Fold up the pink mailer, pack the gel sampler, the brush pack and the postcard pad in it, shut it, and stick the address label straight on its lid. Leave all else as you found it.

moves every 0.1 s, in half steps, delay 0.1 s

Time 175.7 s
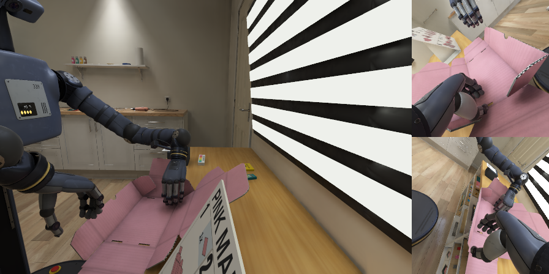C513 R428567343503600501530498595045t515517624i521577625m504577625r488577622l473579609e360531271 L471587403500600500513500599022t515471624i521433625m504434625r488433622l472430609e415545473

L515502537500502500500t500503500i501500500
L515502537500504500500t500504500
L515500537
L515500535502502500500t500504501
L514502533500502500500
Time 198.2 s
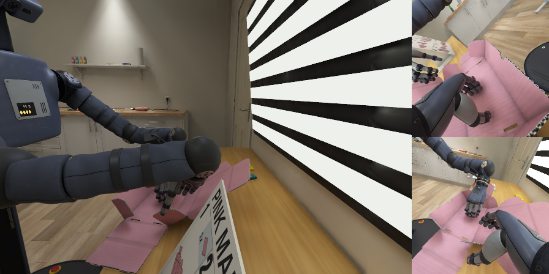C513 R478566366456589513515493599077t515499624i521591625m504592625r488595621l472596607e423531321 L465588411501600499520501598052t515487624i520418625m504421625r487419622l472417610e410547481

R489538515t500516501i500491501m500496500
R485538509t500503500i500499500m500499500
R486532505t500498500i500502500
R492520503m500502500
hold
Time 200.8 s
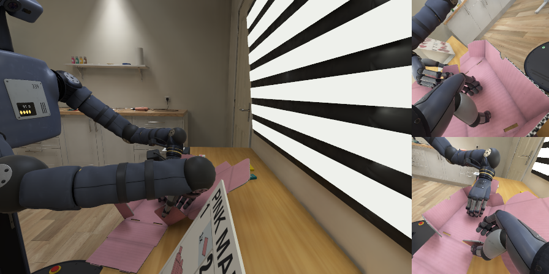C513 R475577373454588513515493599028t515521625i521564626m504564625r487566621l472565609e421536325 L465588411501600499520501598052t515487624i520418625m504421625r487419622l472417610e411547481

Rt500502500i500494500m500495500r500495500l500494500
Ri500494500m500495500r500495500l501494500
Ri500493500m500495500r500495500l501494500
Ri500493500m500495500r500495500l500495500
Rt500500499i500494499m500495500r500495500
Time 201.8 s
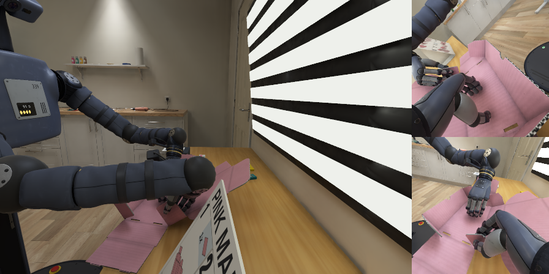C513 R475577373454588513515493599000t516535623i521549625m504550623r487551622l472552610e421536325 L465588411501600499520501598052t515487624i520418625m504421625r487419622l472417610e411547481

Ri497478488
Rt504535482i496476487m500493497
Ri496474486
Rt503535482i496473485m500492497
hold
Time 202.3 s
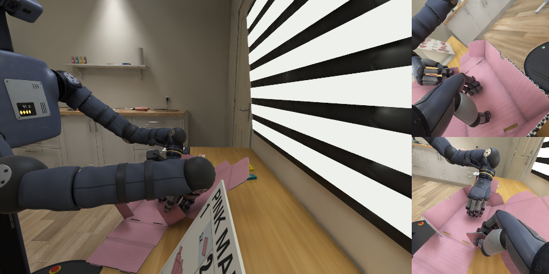C513 R475577373454588513516493599000t517537623i521549625m504548623r487547622l473549610e421536325 L465588411501600499520501598052t515487624i520418625m504421625r487419622l472417610e411547481

hold
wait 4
R500502502500498496500
R494502502497498488500
R490502505497500484500
R490502505497500482500
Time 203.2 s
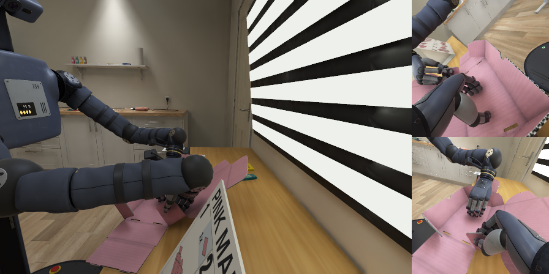C513 R474577373459591512515494599000t516536623i521549625m503547623r487547622l473549610e418539321 L465588411501600499520501598052t515487624i520418625m504421625r487419622l472417610e411547481

R490502505495498482500
R490502507495498480500t503536481i496473484m502493495
R490504507497500480500
R490504505497500482500
R492504505497498484500
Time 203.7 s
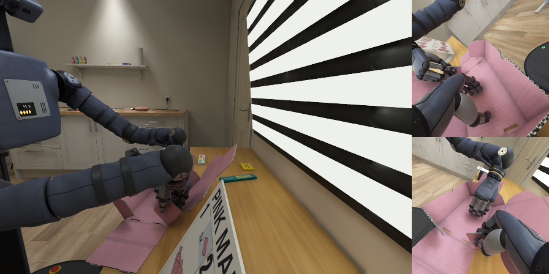C513 R472577374475596508514495599000t516536623i521548625m503546623r487547622l473549610e413543316 L465588411501600499520501598052t515487624i520418625m504421625r487419622l472417610e411547481

R494504506497498486500
hold
hold
hold
Rt502536481 L500490502
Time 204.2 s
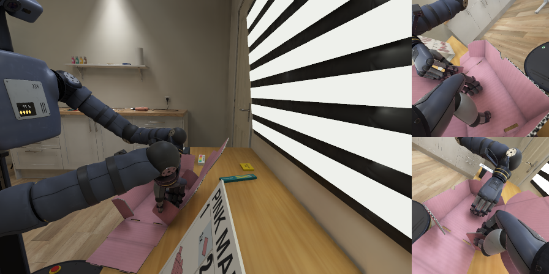C513 R470577375485599506513496599000t516536623i521548625m503546622r487547622l473549610e409545313 L465588411501600499520501598052t515487624i520418625m504421625r487419622l472417610e411547481

L498474504
L502450502t500501501m500499500
L498436500
R498498500 L498516500
Rt502535481m503491495
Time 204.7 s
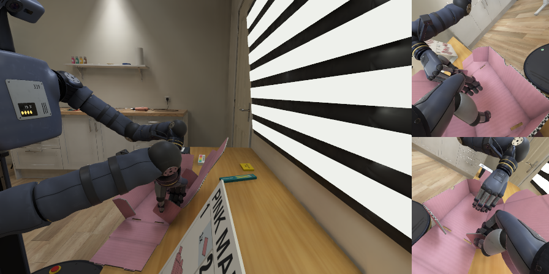C513 R471577375484599506512496599000t515536623i521548625m503547623r487547622l473549610e410545314 L465578411500600500520500598052t515487625i520419625m504419625r487419622l472417610e412545482

Rr502494497
hold
hold
hold
Ri496473484r500496498 L500478498
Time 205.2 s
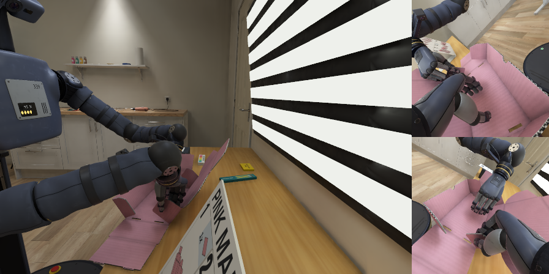C513 R471577375484599506512496599000t515536623i521548625m502547623r488546621l473549610e410545314 L465584412500600500520500598053t515487625i520419625m504419625r487419622l472417610e411546482

L500452496
L502438496
L500436500498498500500
L501432510498494500500
L502430524498488500500
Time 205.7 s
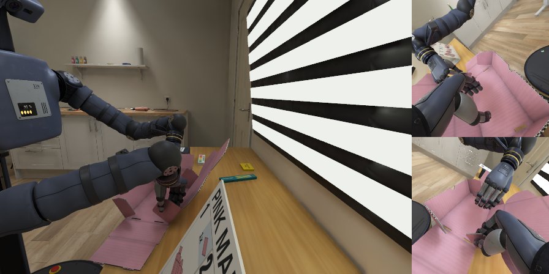C513 R471577375484599506512496599000t515536623i521548625m503547623r487546621l473549610e410545314 L465570411501600499519501598053t515487625i520419625m504419625r487419622l472417610e414542483

L501428544496484500500
R500500500 L500430560496482502500
Rm503490494 L501446572496480502500
L504466578496478502500
L504482584494476500500
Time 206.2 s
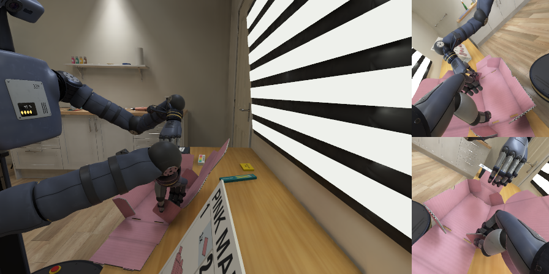C513 R471577375484599506512496599000t515536623i521548625m503547623r487546621l473549610e410545314 L465553426500600496503504600053t515487625i520419625m504419625r487419622l472417610e411538496

L505490590490474499500
L503494594490472499500
L501496594492472499500
L503500592492472499500
Ri496472483r501497499 L504506588490472499500
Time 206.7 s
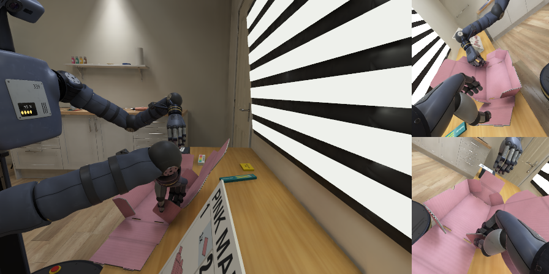C513 R471577375484599506512496599000t515536623i521548625m503547623r487546621l473549610e410545314 L466551447503599489480511597053t515487625i520419625m504419625r487419622l472417610e399538509

L504520586488472497500
L504534580488474495500
L502544560490476495500
L502548534492478497500
L501552510494482496500
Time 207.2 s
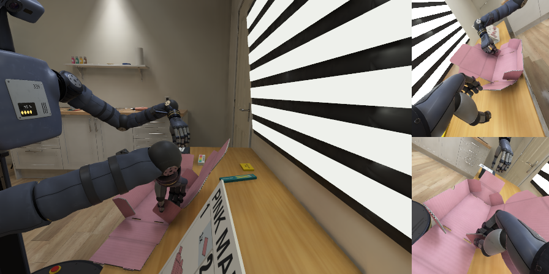C513 R471577375484599506512496599000t515536623i521548625m503547623r487546622l473549610e410545314 L468557468510597480457523588053t515487625i520419625m504419625r487419622l472417610e383539518

L500552496494486496500
L500534494496492496500
L500512498500496498500
hold
hold
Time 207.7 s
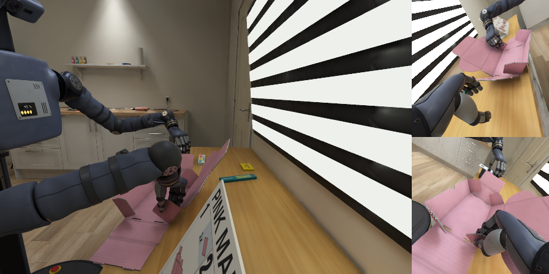C513 R471577375484599506512496599000t515536623i521548625m503547623r487546622l473549610e410545314 L468567469515596477449528581053t515487625i520419625m504419625r487419622l472417610e376544518

L493496486498500500500
L488490473496498498500
L485486465
L487486461496498498500
L489484455496496496500i501500500
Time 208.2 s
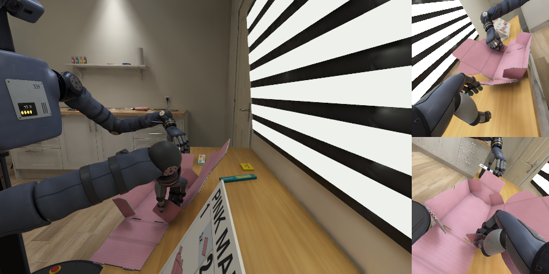C513 R471577375484599506512496599000t515536623i521548625m503547623r487546622l473549610e410545314 L466565464516596475448529580053t515487625i520419625m504419625r487419622l472417610e375545517

L490484451496496496500
L492484448496496496500
L492486450496496498500
L493488452496494498500i500499500
L493490454496494496500
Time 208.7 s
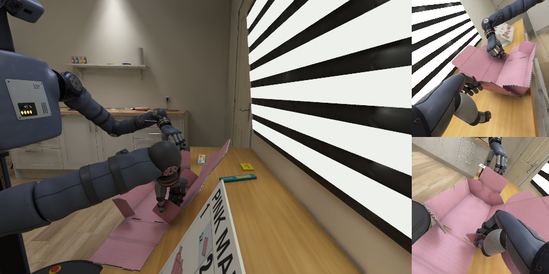C513 R471577375484599506512496599000t515536623i521548625m503547623r487546622l473549610e410545314 L464561450519594472445534577053t515487625i521420625m504419625r487419622l472417610e375548514

L491494459496496496500
L492496467496498498500
L495496480
L499498492
Rt502535482i496471482m502489493
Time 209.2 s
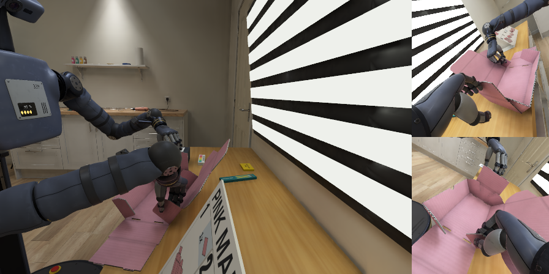C513 R471577375484599506512496599000t515536623i521548625m503547623r487546622l473549610e410545314 L462559442522593470444537574053t515487625i521419625m504419625r487419622l472417610e375550512

hold
R500500500500500498500m502490494
R496502500500500494500m500493496r501498498
R492502501499500488500
R490504503497500484500m502490494
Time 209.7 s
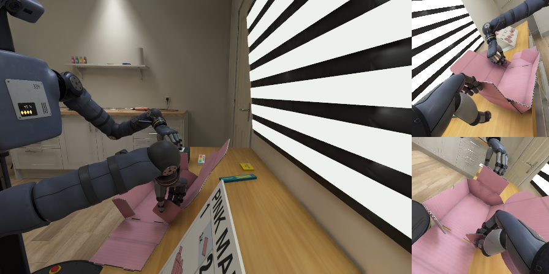C513 R470577375487599506512496599000t515536623i521547625m503547623r488546621l473549610e408546312 L462559442522593470444537574053t515487625i521419625m504419625r487419622l472417610e375550512

R488504503497498482500m503489492
R488504503499498480500
R488506503498498478500m502491494r500499499
R488506505496500478500
R486508505496500478500
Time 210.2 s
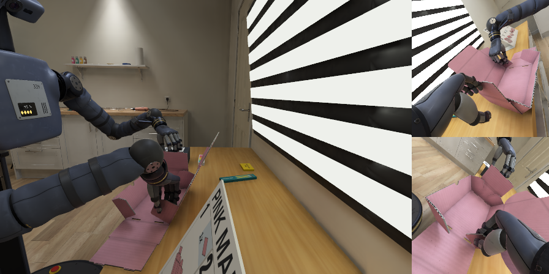C513 R468578376503600503511496599000t515535623i521547625m504547623r488546621l473549610e403549309 L462559442522593470444537574053t515487625i521419625m504419625r487419622l472417610e375550512

R486508503496500476500m502490494 Li499499501
R488508503496500476500
R488508503496500478500
R488510503496500478500m501492496r500499500
R490510503497500480500m500493496
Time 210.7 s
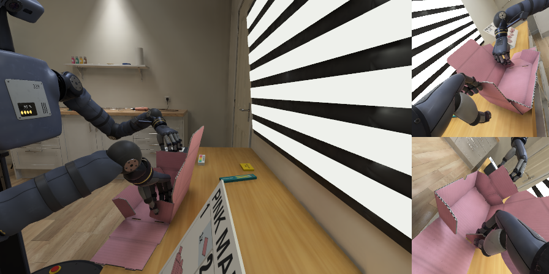C513 R466580376524597499510498599000t515535623i521547625m505547623r488547621l473549610e395552304 L462559442522593470444537574053t515487625i520418626m504419625r487419622l472417610e375550512

R490510503497500482500 Li501500499
R492510503497500484500
R494510500497500486500t503536482m502490494 Li501500499
R496506500m502489493
hold
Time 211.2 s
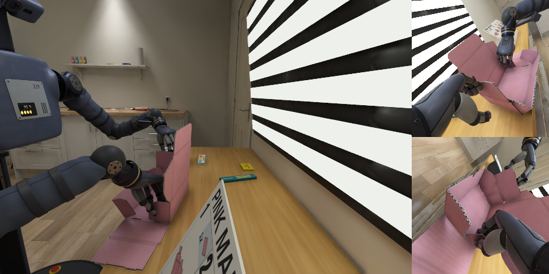C513 R464582377540591496511499599000t515535623i521547625m503547623r487547621l473549610e389554302 L462559442522593470444537574053t515487625i521419625m504419625r487419622l472417610e375550512

R502502500500498500500
Rt503536481m500493495
hold
Rm501492495
R502504500m503489493
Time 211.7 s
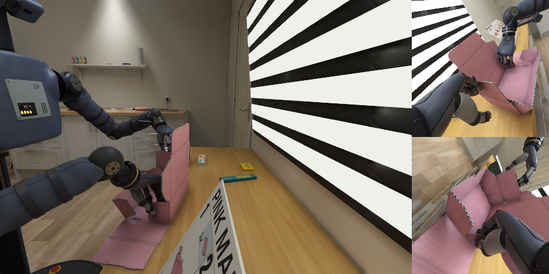C513 R464582377541591497510499600000t515535623i521547624m503547623r487547621l473549610e389554302 L462559442522593470444537574053t515487625i521419625m504419625r487419622l472417610e375550512

R500508500
R500512500m502491494
R502514500
R502514498
R502514498m502490494
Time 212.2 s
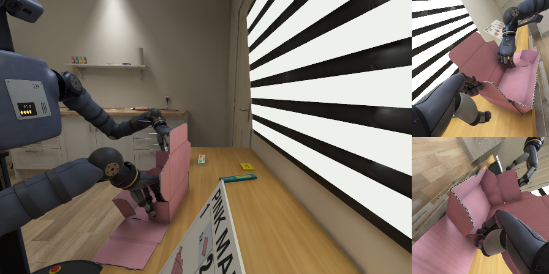C513 R464582377541591497510499600000t515535623i521547624m503546622r487547621l473549610e388554302 L462559442522593470444537574053t515487625i521419625m504419625r487419622l472417610e375550512

R504516498 L502502500
hold
R502518498t504536481i497471481m500493496 Li500500501
Rm500494497
Rm501492496
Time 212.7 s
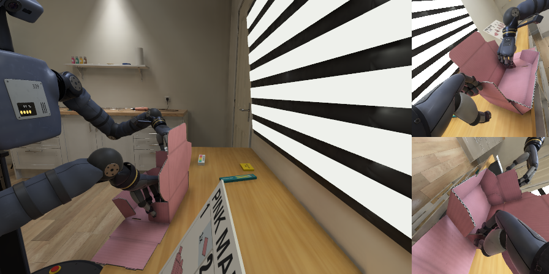C513 R464583377542591497510499600000t515535623i521547624m503546622r487547621l473549610e388555302 L462559442522593470444537574053t515487625i521419626m504419625r487419622l472417610e375550512

Ri497472482m502490494
Rm501491495
Rm501493496
Rm499496498r500500501
Rm498499500 L500502500500498500500t500504500i500496500m500496500r500496500l500495500
